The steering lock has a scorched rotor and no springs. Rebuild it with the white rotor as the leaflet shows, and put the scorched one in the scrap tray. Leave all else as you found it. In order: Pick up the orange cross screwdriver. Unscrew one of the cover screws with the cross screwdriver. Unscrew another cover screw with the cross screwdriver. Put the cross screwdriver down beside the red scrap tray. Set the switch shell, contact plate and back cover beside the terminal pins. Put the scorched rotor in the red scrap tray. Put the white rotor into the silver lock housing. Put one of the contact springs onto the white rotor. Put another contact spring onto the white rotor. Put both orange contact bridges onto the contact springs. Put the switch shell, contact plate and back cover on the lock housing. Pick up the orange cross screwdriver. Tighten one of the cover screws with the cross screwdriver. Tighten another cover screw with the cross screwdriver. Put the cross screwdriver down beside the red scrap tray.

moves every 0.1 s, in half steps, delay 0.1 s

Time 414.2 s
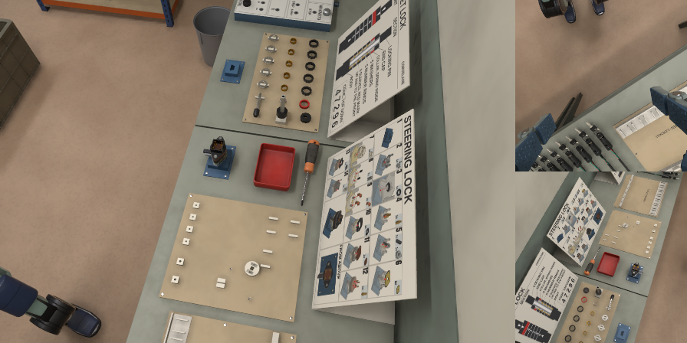C561 R406691235500600500551500586138e342566260

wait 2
B500503500
B500506500
B500508500
B501510500
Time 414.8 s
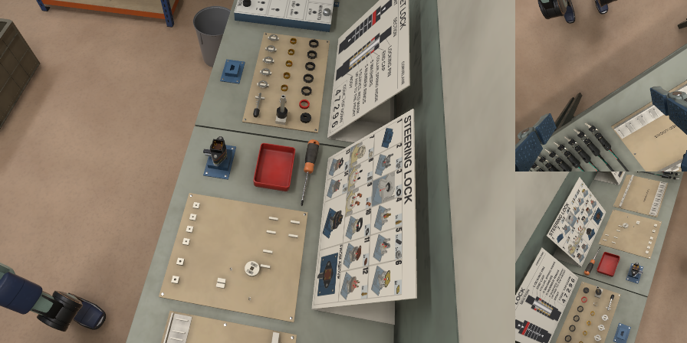C561 R407691237500600500551500586138e343566261

B501513500
B501516500
B500519500
B501521500
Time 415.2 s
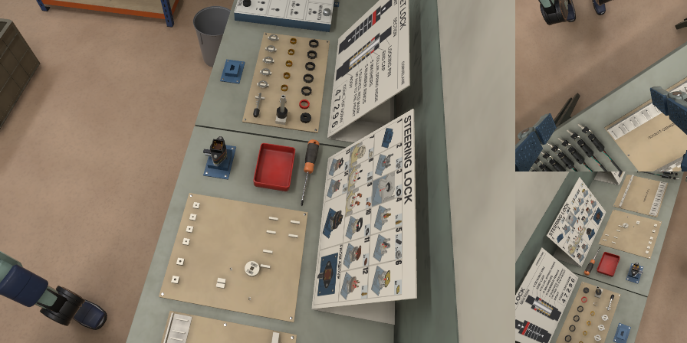C561 R410691242500600500551500586138e346566266

B501523500
B501525500
B501527500
B501529500
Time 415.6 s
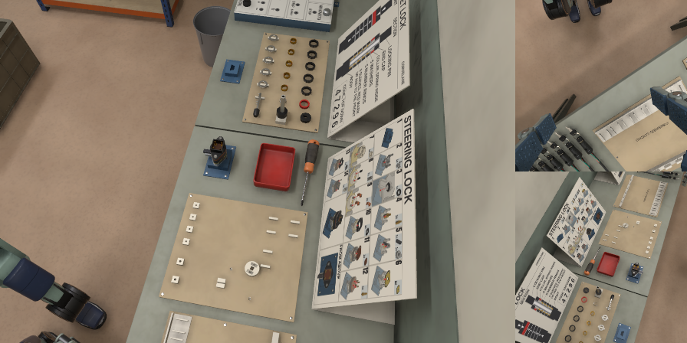C561 R416691251500600500551500586138e351566274

B501531500
B501532500
B501533501
B502535501
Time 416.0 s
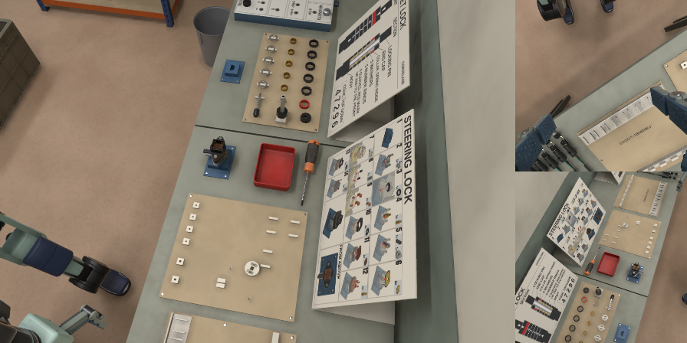C561 R423691262500600500551500586138e358566286

B502536500
B501537500
B501538500
B502539500
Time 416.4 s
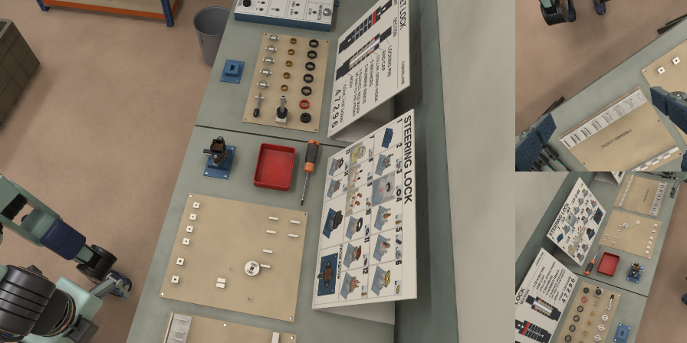C561 R432691276500600500551500586138e367566299

B502539500
B502540500
B501540500
B501540500
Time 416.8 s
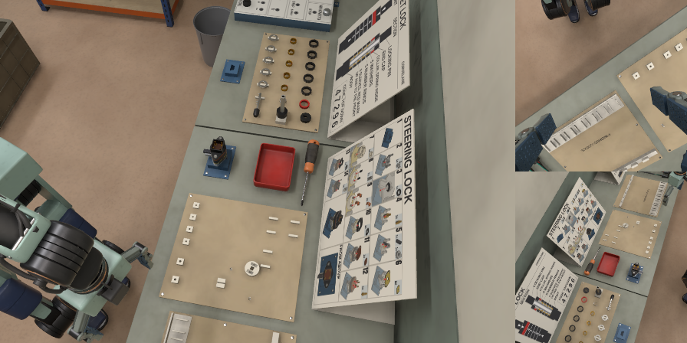C561 R441691291500600500551500586138e376566313

B501540500
B502538500
B502538500
B502537500
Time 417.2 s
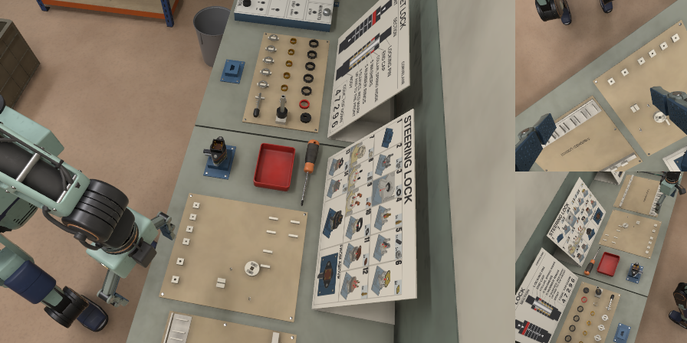C561 R451691305500600500551500586138e385566328

B501536501
B501536501
B501534500
B502533500
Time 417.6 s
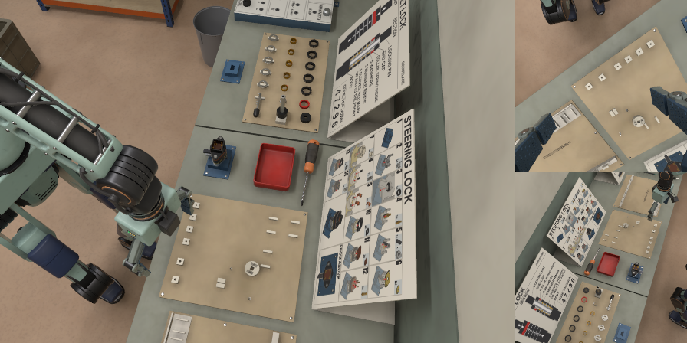C561 R459691319500600500551500586138e394566342

B501530500
B501529500
B501528500
B501526500
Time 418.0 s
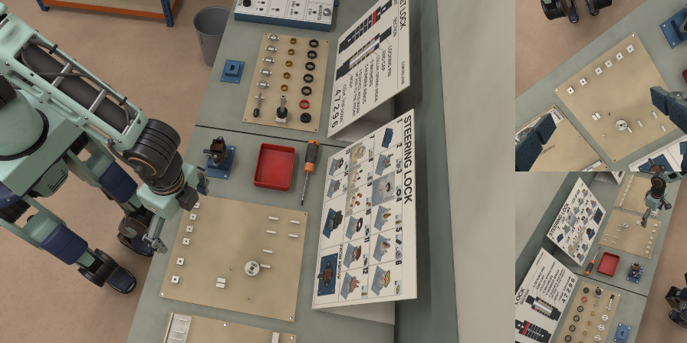C561 R466691330500600500551500586138e401566353

B501523500
B501521500
B501518500
B501516500
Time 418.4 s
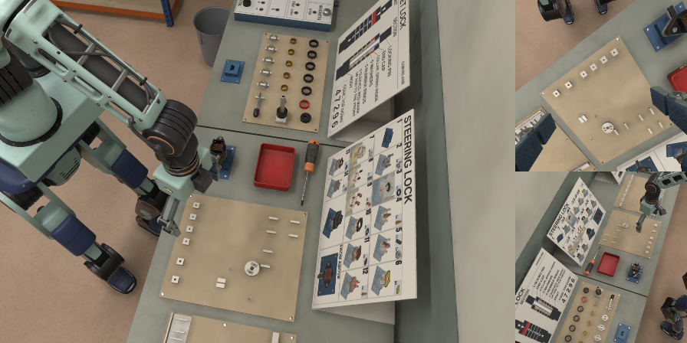C561 R472691339500600500551500586138e407566362

B500514500
B500511500
B500508500
B501506500
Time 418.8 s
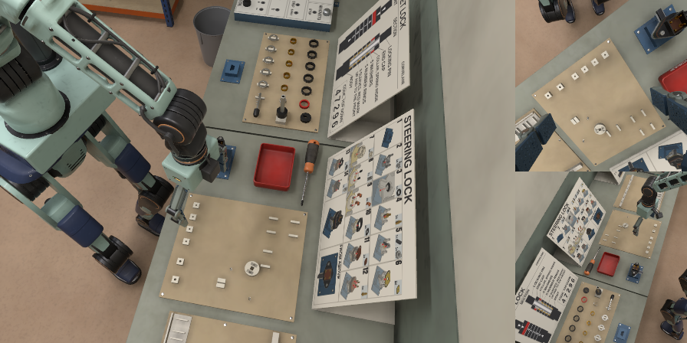C561 R475691344500600500551500586138e410566368

B500504500
hold
hold
hold
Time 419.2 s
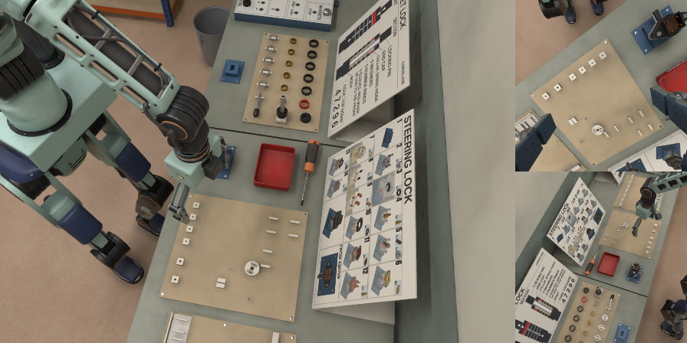C561 R475691345500600500551500586138e411566369

hold
hold
R506500521500486500460
R514502544500472500460
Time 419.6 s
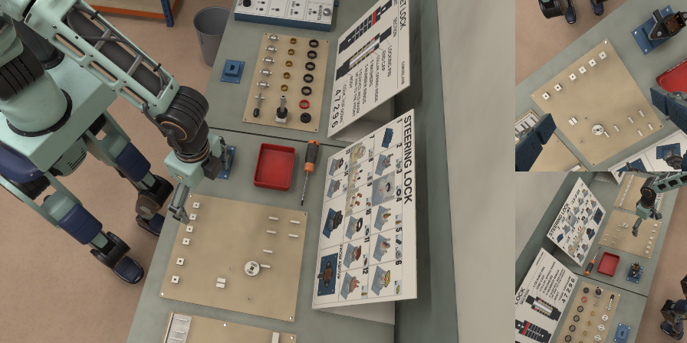C561 R475691345500600500550500587138e411566369

R522504569500456500460
R529506586500444500460
R529508592500438500460
R530510597500436500460
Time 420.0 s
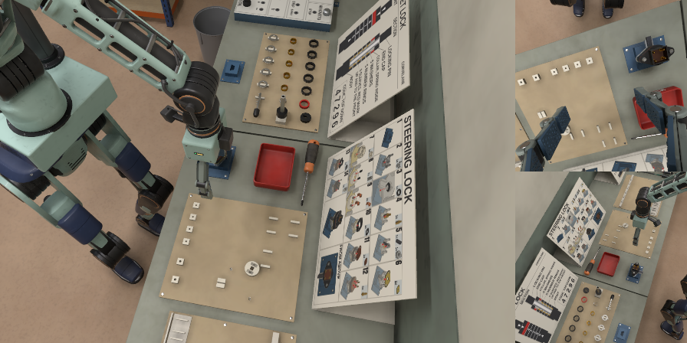C561 R481692361500600500515500599095e413566372

R528512593500440500468
R528514590503442500500
R523516571503452500500
R516514546501468498500
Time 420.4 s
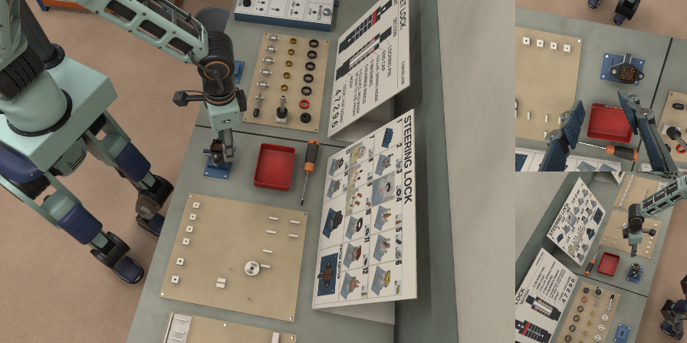C561 R487695381500600500470500596056e419568375

R507508522501484498500
hold
hold
hold
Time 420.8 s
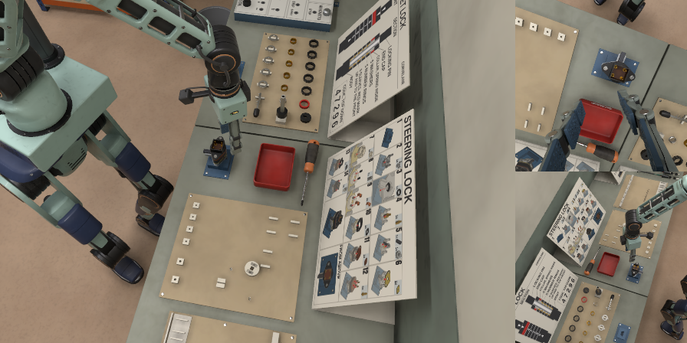C561 R488696385500600500460500592056e422570375

R516484503500492500490
R536472507500482500500
R566476512500470500500
R591490518500464500500
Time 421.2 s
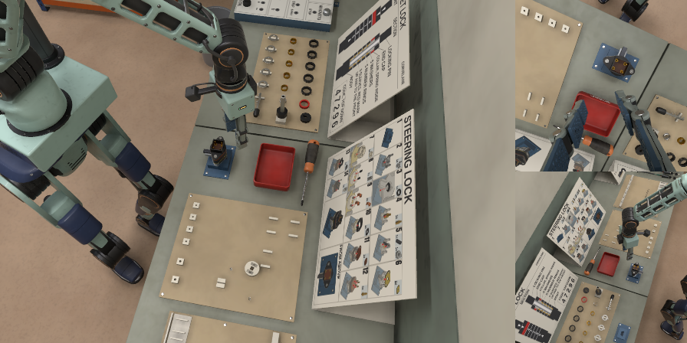C561 R493692386500600500452500588046e422570375

R603508518500460500500
R603522518500458500500
R598532519498460499500
R595542519500460497500
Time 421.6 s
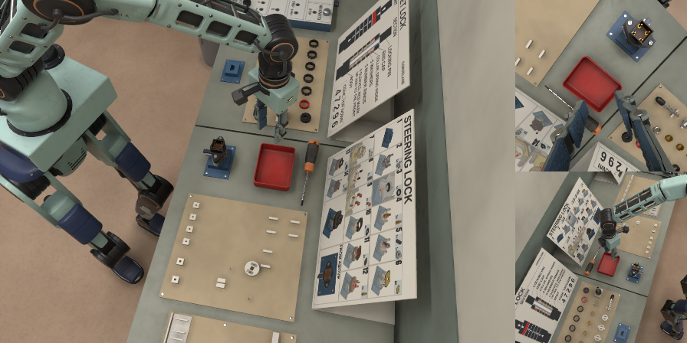C561 R515694390499600500428499569046e438583373

R591552518500460497500
R586562514500460497500
R576572513500460497500
R562578511500460497500
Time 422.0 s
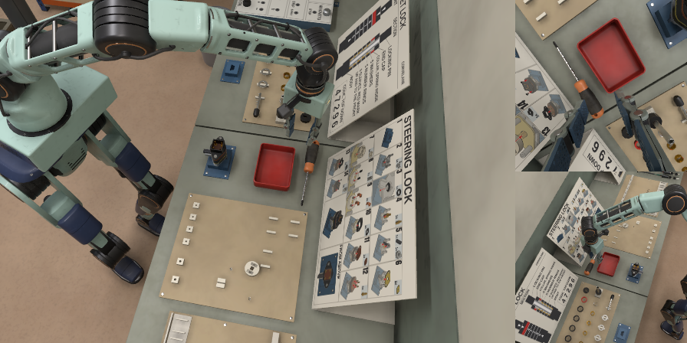C561 R535706394499600500410499544046e454603375

R542568507500468497500
R523550504500478497500
R510526504
R504508501
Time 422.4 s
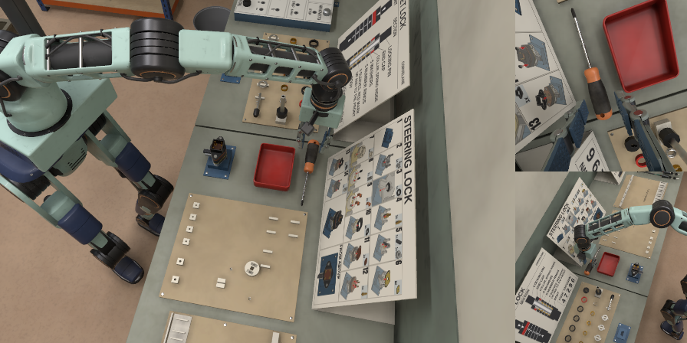C561 R542719395498600500403498524046e462620379

R500502500500500497500
hold
hold
R503514500500500500494
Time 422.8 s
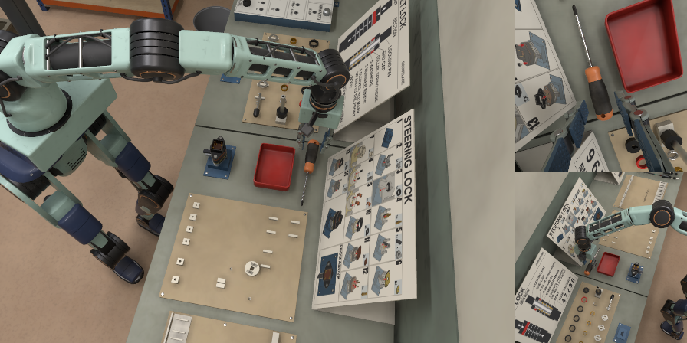C561 R542720395500600500403500524046e462620379

R506530500500498500500
R503542500
R501540498
R500534500
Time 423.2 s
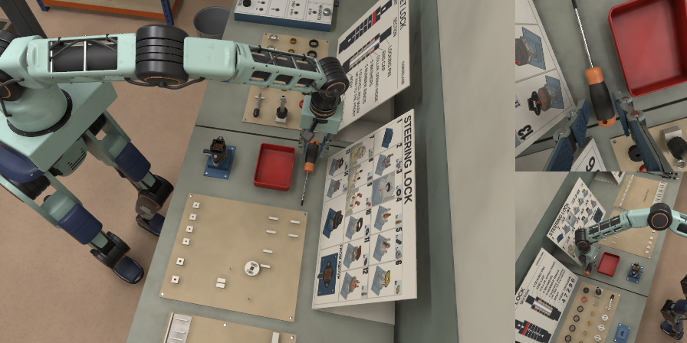C561 R543727395499600500403499523040e463624379

R502526501
R500522500
R500518500
R500512500
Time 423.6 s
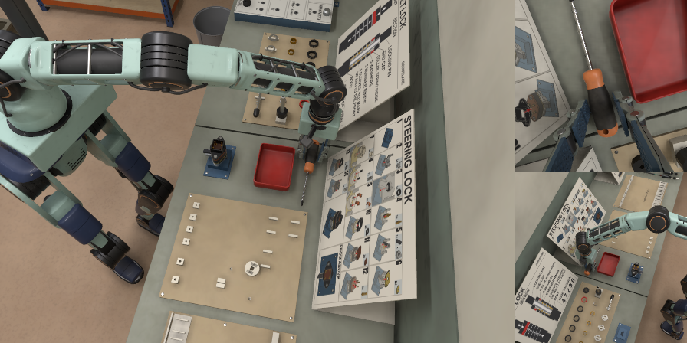C561 R543732395500600500403500523040e464628380

hold
hold
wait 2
R500502500500500500488
hold
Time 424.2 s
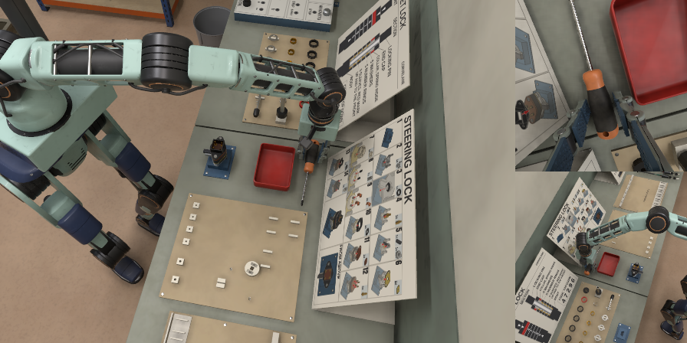C561 R543733395500600500403500523040e464629380

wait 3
R500500500500500500494
hold
hold
R497480503503500500500
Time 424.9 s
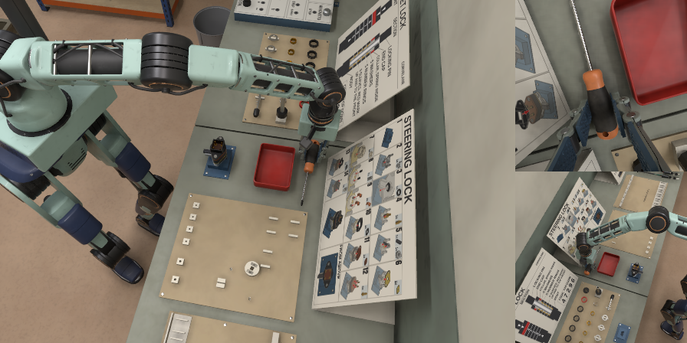C561 R543733395500600500403500523032e464628380

R489458509506500500500
R472436523513500498500e475436462
R450430539520498496500
R437432548525498495500
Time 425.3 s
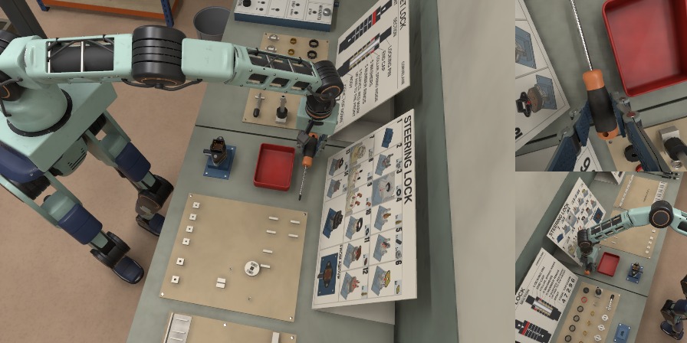C561 R540726398501600505403500523032e461620376

R427440556527498497500
R423450558528498498500
R419454560530498497500
R418460558532498496500
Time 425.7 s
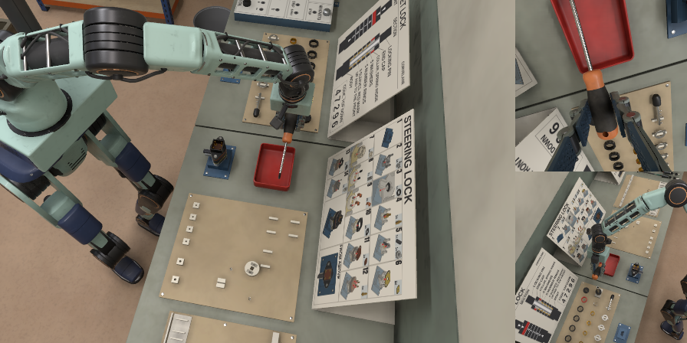C561 R525713409506597523402500522032e450602364

R415464558532496496500
R410472557534496495500
R410480555534498495500
R414494550534498495500
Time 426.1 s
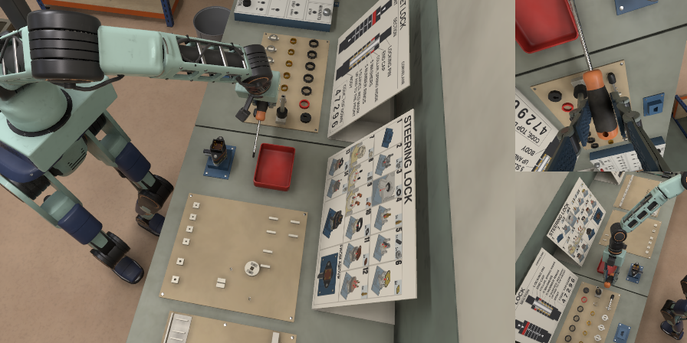C561 R506705422509589545402500520032e438595352

R423508539531496495500
R448516511521498497500
R476514482
R491502474490498502500
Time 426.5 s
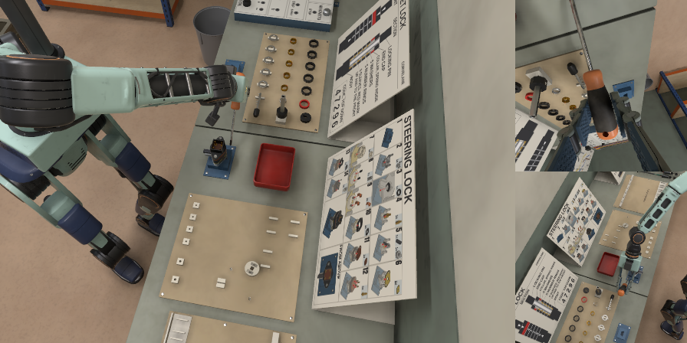C561 R490706429512577562402500519032e430600338

R495488472475498505500
R495480472462500507500
R495474469457500507500
R493472468455500509500
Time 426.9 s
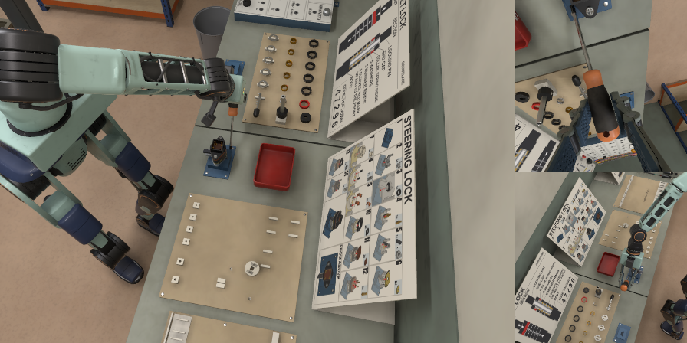C561 R489704423509586550402500518032e428590346

R495476466455500509500
R495478464455500509500
R495480464457500507500
R492484464457500507500
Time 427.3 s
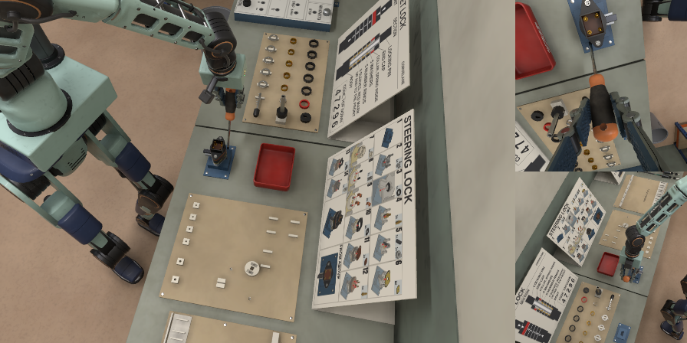C561 R487699416503598519402500518032e426575367

R493486465457500507500
R495490469464500505500
R497494476472500505500
R497498485483500504500
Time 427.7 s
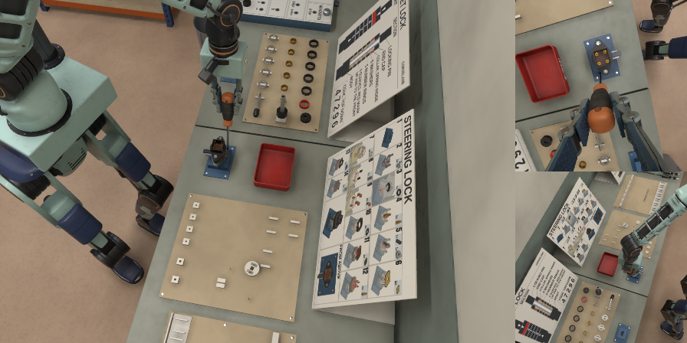C561 R486696409498600490402500519032e427572381

R500500494494500500490
hold
hold
R500500500497500500500
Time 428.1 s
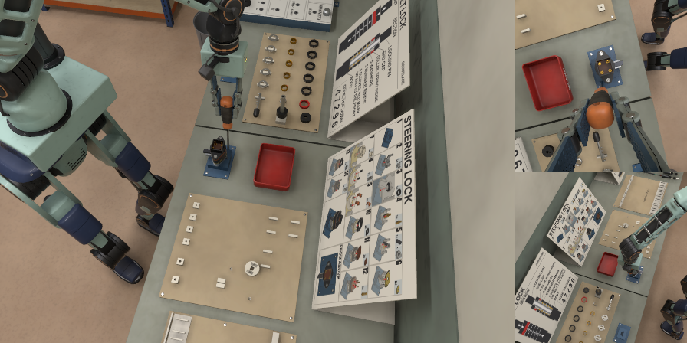C561 R486695407497599484402500519031e428572383

hold
hold
hold
R503478503e494498495
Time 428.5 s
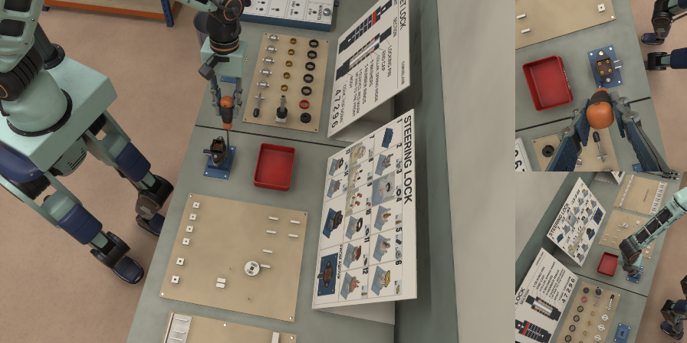C561 R486695407497599483402500519031e428572383

R506454505e484490497
R505432504
R502420504500506500500
R500436497501536496500
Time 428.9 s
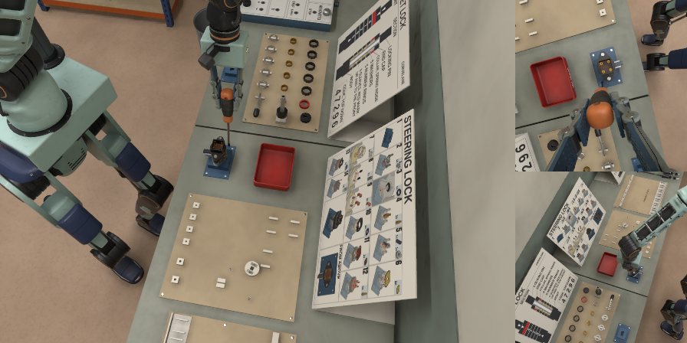C561 R487687407497598483402501519031e424570383

R498464493502568489500
R497480492502586486500
R495484490502596486500
R495484490503600487500
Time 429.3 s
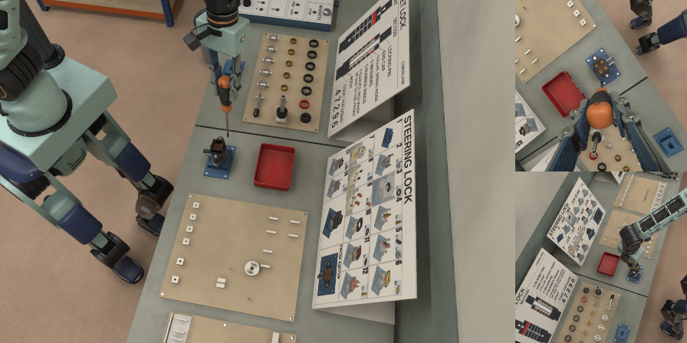C561 R486677406498599485419507559031e417566385

R494486492503598487500
R494486492502598489500
R494486492502598489500
R491488492504600490500
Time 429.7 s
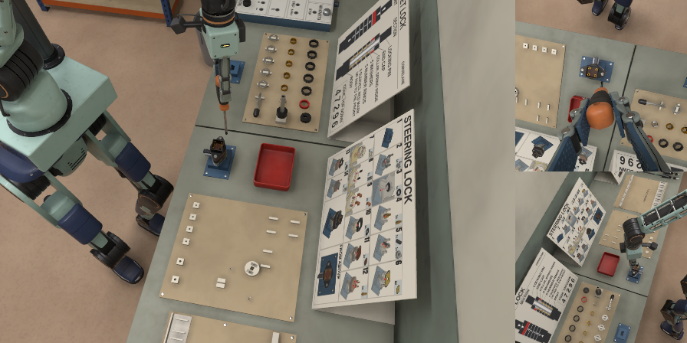C561 R485673404498599489482510598031e412563388

R487492491505600491500
R484500491504602493500
R487504491504600493500
R490508494502598494500
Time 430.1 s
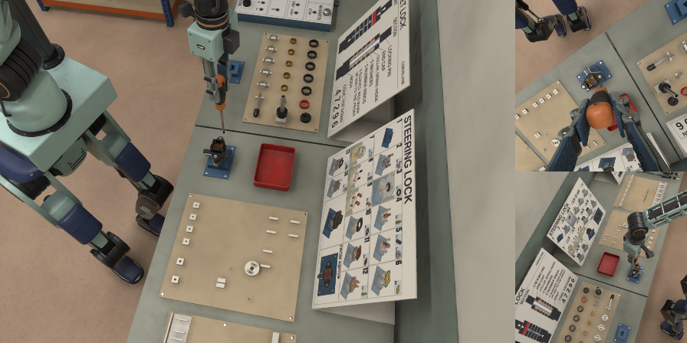C561 R482672402498600494556506583031e408561391

R488508492504600495500
R490510494504598495500
R491510492505594497500
R494508495504574498500
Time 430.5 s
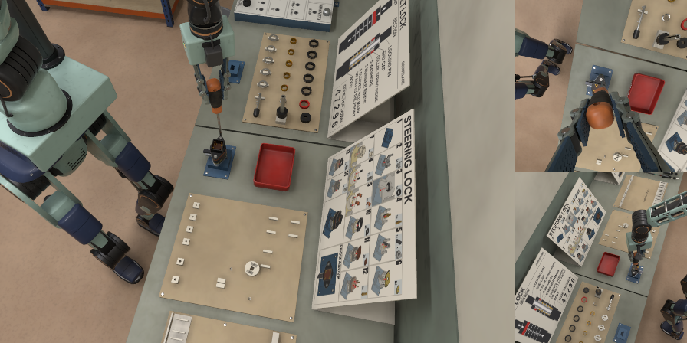C561 R480674401499600498597501522031e405560392

R497506497501552498500
R498502499500526500500
hold
hold
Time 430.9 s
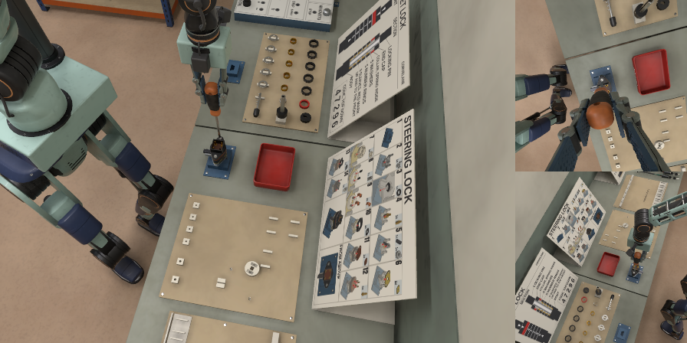C561 R479675400500600500598500481031e404560392

R500500500500500500500
hold
R500500503
R500502503
R500508503
R500512500
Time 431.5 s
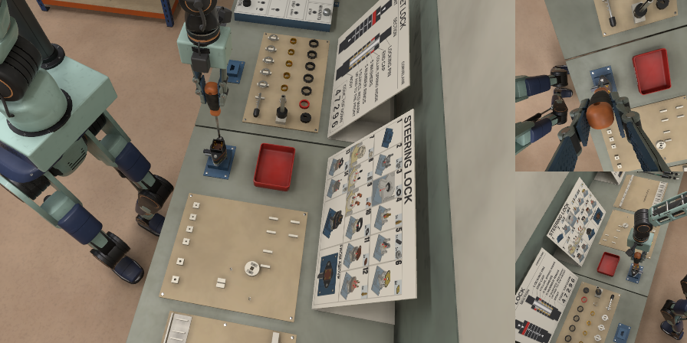C561 R479676400500600500598500481031e405560392

R500514500
R500512500
R498510499
hold
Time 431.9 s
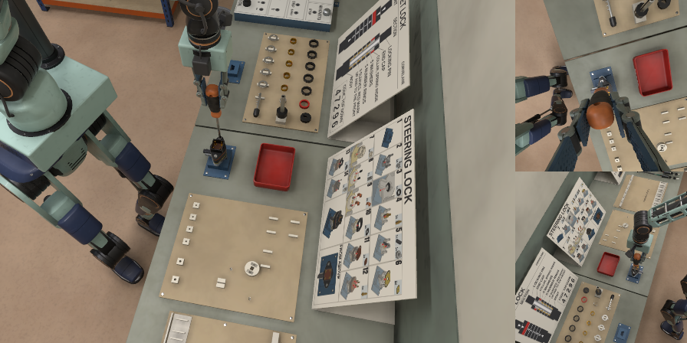C561 R479678401500600500598500481031e406560392

hold
R498506499500452500500
R498504496498404499500
R498504496498388499500
